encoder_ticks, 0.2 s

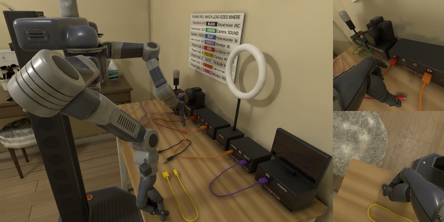R joints 97 94 -141 114 -133 51 51, 252 -495 26, 61 -35 -71, -77 -3 -64, 0, tips 30 55 118, 19 39 120, 6 45 63, -10 43 56, -22 42 51. L joints -4 82 -116 80 -128 88 -17, 512 -4 64, 31 -17 -94, -49 -87 0, 65, tips 15 8 124, 15 -100 125, 7 -44 74, -10 -40 66, -21 -39 59. Torso joints 580. Base. Camera 131 -900 567, 27 87 -43, 96 -29 0
3154,3118,449,3341,536,2625,2623,0,30,55,118,19,39,120,6,45,63,-10,43,56,-22,42,51,2007,2982,726,2954,588,3053,1851,65,15,8,124,15,-100,125,7,-44,74,-10,-40,66,-21,-39,59,580,0,0,2048

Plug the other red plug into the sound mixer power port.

3154,3118,449,3341,536,2625,2623,0,22,77,105,25,15,102,6,45,63,-11,43,55,-21,42,51,2007,2980,714,2962,573,3026,1830,48,15,-4,122,15,-87,120,7,-44,74,-10,-41,65,-21,-40,59,580,0,0,2048
